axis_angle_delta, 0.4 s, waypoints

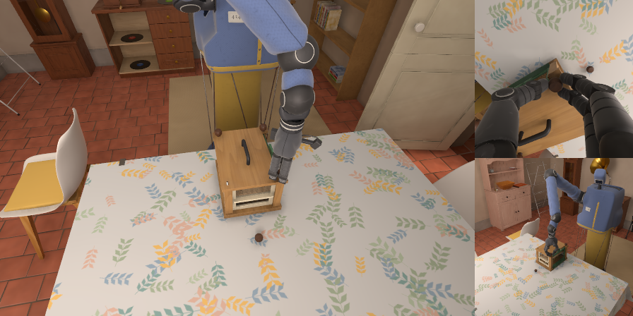R 823 -10 198, 0 -1 -100, 84 -54 0, 17, tips 0 -21 176, 15 20 177, -15 18 177. Base. Camera 1288 -224 785, -67 11 -73, 16 99 0

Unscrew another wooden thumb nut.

position: 0.0 0.0 0.1; rotation: 0.20 0.29 0.94 0.7; gripper: 2.4; thumb: 0.0 -0.3 -0.1; index: 0.0 0.4 0.0; middle: 0.0 0.3 -0.1
base: 0.0 0.0 0.0
